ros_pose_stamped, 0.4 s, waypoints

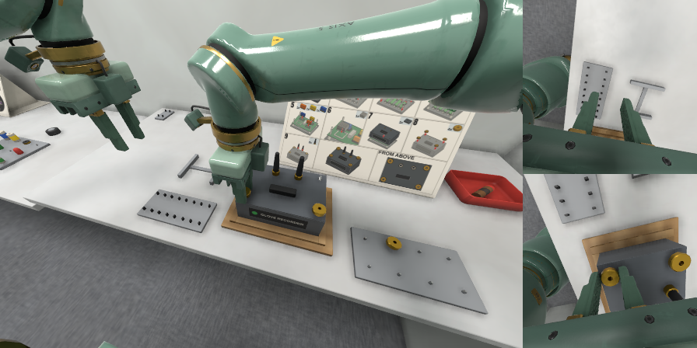R 444 116 914, 1 0 -100, 100 0 1, 27. L 449 352 992, 0 0 -100, 100 0 0, 32. Base. Camera 236 22 1184, 68 19 -70, 27 -96 0
right_pose: {position: {x: 0.4436, y: 0.1159, z: 0.9145}, orientation: {x: 0.706, y: 0.708, z: 0.002, w: 0.003}}
right_gripper: {position: 0.0268}
left_pose: {position: {x: 0.4489, y: 0.3524, z: 0.9918}, orientation: {x: -0.706, y: -0.708, z: 0.001, w: 0.000}}
left_gripper: {position: 0.0322}
base: {forward: 0.0000, left: 0.0000, turn_left: 0.000}

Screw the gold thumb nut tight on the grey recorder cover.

right_pose: {position: {x: 0.4442, y: 0.1161, z: 0.9150}, orientation: {x: 0.734, y: 0.680, z: 0.001, w: 0.003}}
right_gripper: {position: 0.0211}
left_pose: {position: {x: 0.4489, y: 0.3522, z: 0.9919}, orientation: {x: -0.706, y: -0.708, z: 0.001, w: 0.000}}
base: {forward: 0.0002, left: -0.0002, turn_left: 0.000}
